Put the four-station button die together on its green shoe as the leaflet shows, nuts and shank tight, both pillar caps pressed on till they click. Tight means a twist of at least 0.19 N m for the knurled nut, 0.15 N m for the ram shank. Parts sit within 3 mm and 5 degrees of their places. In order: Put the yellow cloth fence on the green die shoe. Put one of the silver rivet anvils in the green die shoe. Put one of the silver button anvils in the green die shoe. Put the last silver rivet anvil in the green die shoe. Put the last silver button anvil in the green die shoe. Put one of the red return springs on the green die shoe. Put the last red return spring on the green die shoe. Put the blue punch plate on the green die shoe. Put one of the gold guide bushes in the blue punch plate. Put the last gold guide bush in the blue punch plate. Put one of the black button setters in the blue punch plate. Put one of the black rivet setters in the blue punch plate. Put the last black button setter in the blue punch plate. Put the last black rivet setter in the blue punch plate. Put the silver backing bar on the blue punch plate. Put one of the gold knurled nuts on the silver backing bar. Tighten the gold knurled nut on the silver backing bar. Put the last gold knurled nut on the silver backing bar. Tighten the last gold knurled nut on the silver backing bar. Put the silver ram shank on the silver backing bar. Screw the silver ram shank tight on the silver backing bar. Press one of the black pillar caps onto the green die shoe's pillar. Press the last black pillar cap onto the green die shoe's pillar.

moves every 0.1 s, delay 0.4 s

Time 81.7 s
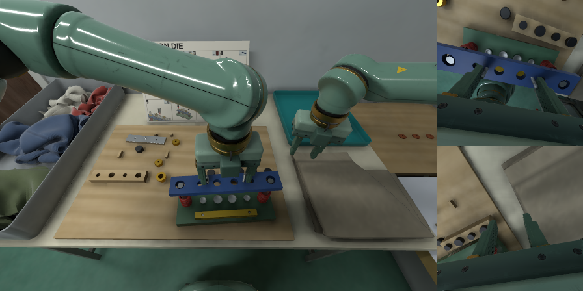C550 R559595323500600500597500475044e617523283 L504586297500600500600500508088e434516303 E500550

L499505500
L499502500
L500501500
hold
hold
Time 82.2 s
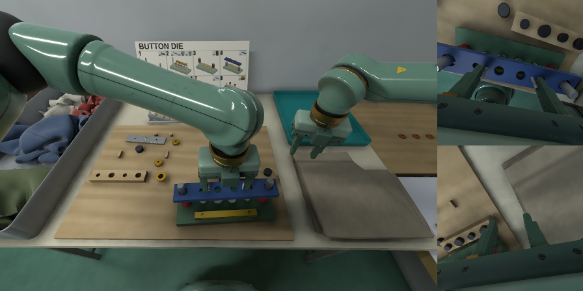C550 R559595323500600500597500475044e617523283 L505595297500600500600500508088e435521304 E500550

hold
hold
L499498498
hold
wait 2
R495499504 L500500499
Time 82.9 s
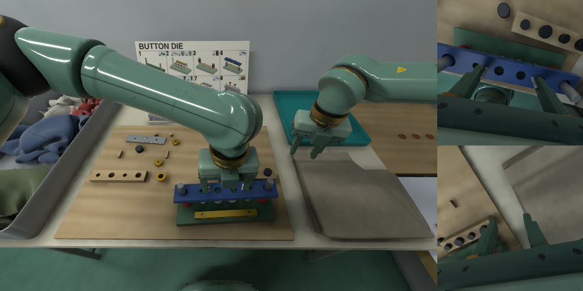C550 R559595323500600500597500475044e617523283 L505596297500600500600500508088e435522304 E500550

R489499510
R481499519 L500500500
R473499527 L500500500500500500514
R464501537 L500500500500500500511
R457504545 L499500499
R454512548
